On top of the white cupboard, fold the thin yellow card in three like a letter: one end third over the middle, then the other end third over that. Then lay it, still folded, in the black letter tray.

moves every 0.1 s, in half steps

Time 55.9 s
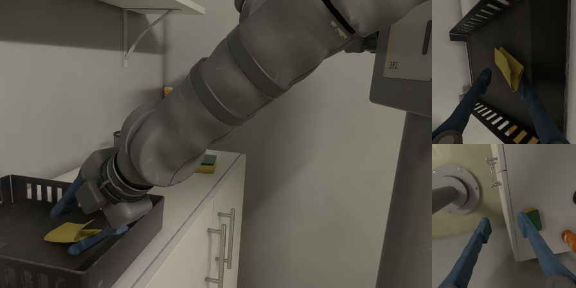C513 R514532464490599503404490526050e535477544 L445569373438567542555575463047e544473319

hold
L500500500498500498500
L498504502493500490500
L496504504489500483500e468456549
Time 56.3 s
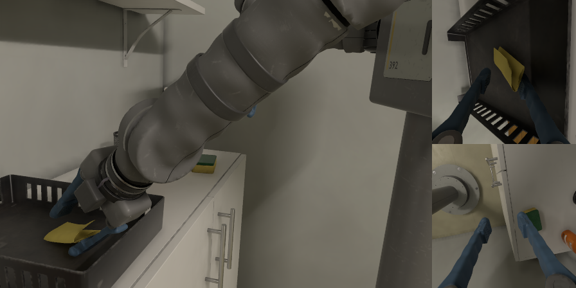C513 R514532464490599503404490526050e535477544 L445569374440569541557572461050e543471321

L496506504484500475500e464456559
L498508500480500469500e465466561
L500510496477498466500e465474563
L503512492475498466500e469482563
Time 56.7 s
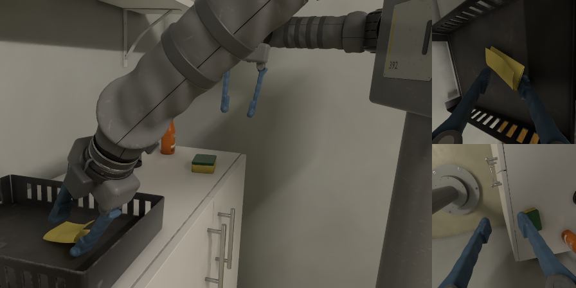C513 R514532464490599503404490526050e535477544 L444571374454583532569556454050e537465331

L511506489478498470500e476486548
L523502484
L533492479493500490500
L540480473
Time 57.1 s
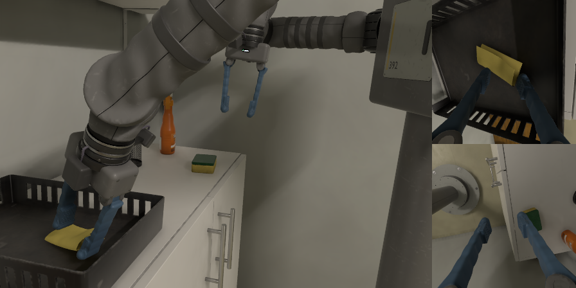C513 R514532464490599503404490526050e535477544 L448571371463590524575544450050e535462335

L546458470
L555434464
R500500500 L561412461e570442422
L563398461e580448416
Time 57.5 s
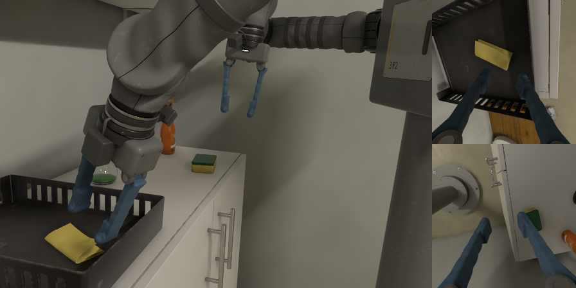C513 R514532464490599503404490526050e535477544 L458558364463590524574544450050e544453325

L558396465e584464417
L550404470e577478428
L538418475e565492439
L529436480e551502454
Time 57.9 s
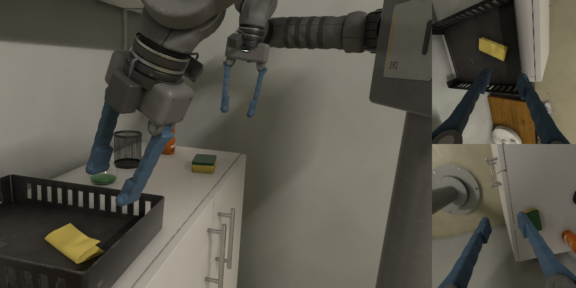C513 R514532464490599502404490526050e535477544 L466544359463590524574544450050e557447312

L519454486e536508467
L512476493
hold
hold
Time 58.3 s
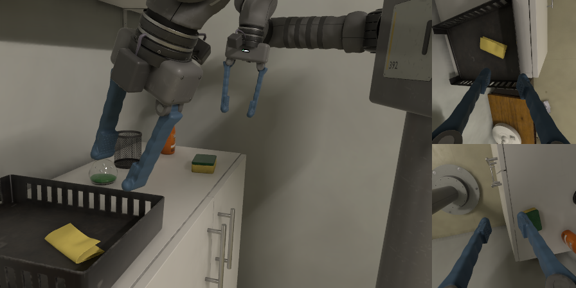C513 R514532464490599503404490526050e535477544 L468538357463590524575544450050e562448307

hold
hold
hold
hold
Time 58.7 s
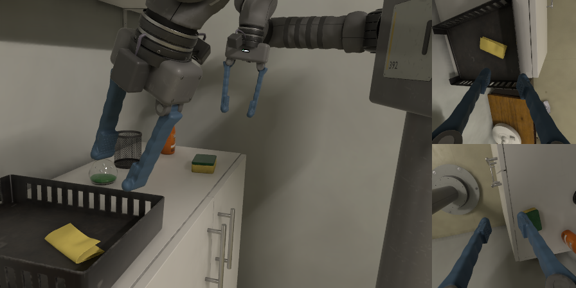C513 R514532464490599503404490526050e535477544 L468538357464590524575544450050e562448307

hold
hold
hold
hold
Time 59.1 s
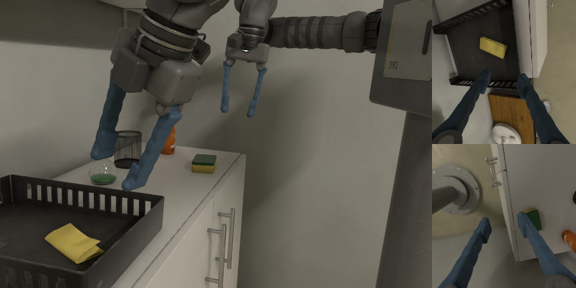C513 R514532464490599503404490526050e535477544 L468538357464590524575544450050e562448307

done
